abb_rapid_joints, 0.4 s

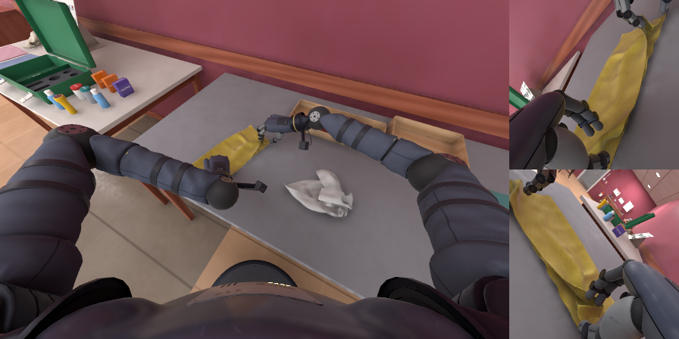R joints 66 35 -78 79 108 -35 -58, 629 -50 31, 27 27 -92, 20 92 33, 27, tips 15 26 124, 24 67 125, 6 68 125, -10 40 66, -22 40 59. L joints 80 28 -111 130 20 -109 105, 453 120 32, 26 28 -92, -95 -9 -30, 27, tips 15 -26 124, 23 -68 126, 6 -68 125, -10 -40 66, -21 -39 60. Torso joints 622. Base. Head 0 54. Camera 123 0 524, 58 0 -81, 0 -100 0
T_ROB_R: MoveAbsJ [66.5,35.0,-77.7,78.8,107.8,-35.4,-57.7], vmax, fine, tool0;
T_ROB_R: g_MoveTo 26.5;
T_ROB_R: Set_thumb [14.9,26.0,124.4];
T_ROB_R: Set_index [23.7,67.5,125.1];
T_ROB_R: Set_middle [6.0,67.6,125.2];
T_ROB_R: Set_ring [-10.3,39.9,66.0];
T_ROB_R: Set_little [-21.7,39.5,59.5];
T_ROB_L: MoveAbsJ [80.0,28.3,-110.6,129.6,20.4,-109.5,105.3], vmax, fine, tool0;
T_ROB_L: g_MoveTo 26.6;
T_ROB_L: Set_thumb [15.2,-25.9,124.4];
T_ROB_L: Set_index [23.3,-67.5,125.5];
T_ROB_L: Set_middle [6.4,-67.5,125.4];
T_ROB_L: Set_ring [-9.6,-40.3,65.6];
T_ROB_L: Set_little [-21.4,-38.7,59.7];
Set_torso [622.3];
Set_base [0.0,0.0,0.0];
Set_head [0.0,54.4];

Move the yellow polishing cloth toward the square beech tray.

T_ROB_R: MoveAbsJ [70.7,37.3,-81.7,80.5,107.5,-39.7,-52.2], vmax, fine, tool0;
T_ROB_R: g_MoveTo 26.3;
T_ROB_R: Set_thumb [14.8,26.0,124.4];
T_ROB_R: Set_index [23.7,67.6,125.1];
T_ROB_R: Set_middle [5.8,67.2,125.1];
T_ROB_R: Set_ring [-10.3,39.9,66.1];
T_ROB_R: Set_little [-21.4,39.5,59.6];
T_ROB_L: MoveAbsJ [79.1,29.6,-107.6,133.4,24.3,-108.2,106.2], vmax, fine, tool0;
T_ROB_L: g_MoveTo 26.4;
T_ROB_L: Set_thumb [15.1,-26.2,124.3];
T_ROB_L: Set_index [23.3,-67.5,125.6];
T_ROB_L: Set_middle [6.5,-67.5,125.5];
T_ROB_L: Set_ring [-9.6,-40.3,65.7];
T_ROB_L: Set_little [-21.2,-38.8,59.7];
Set_torso [623.4];
